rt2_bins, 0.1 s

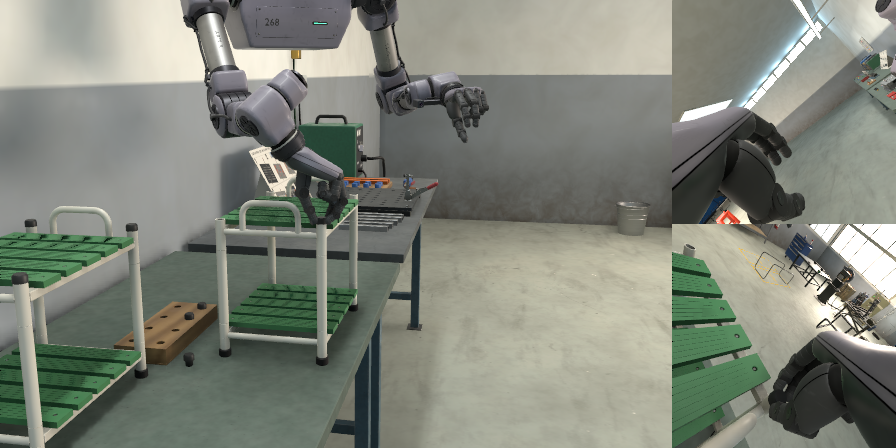R 533 -130 293, 1 3 -100, 10 99 3, 11, tips 15 33 124, 22 61 126, 5 57 125, -12 43 56, -28 41 51. L 395 281 431, 63 -11 -77, -74 24 -63, 43, tips 15 -18 124, 23 -76 126, 5 -75 126, -11 -40 66, -27 -38 60. Base. Camera 1706 -618 556, -89 39 -21, 40 91 0

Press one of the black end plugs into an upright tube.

0 128 128 131 128 128 128 255 128 128 128 128 128 128 128 128 128 128 128 128 128 128 128 128 128 128 128 128 128 142 128 128 128 128 128 128 128 128 128 128 128 128 128 128 128 128 128 128
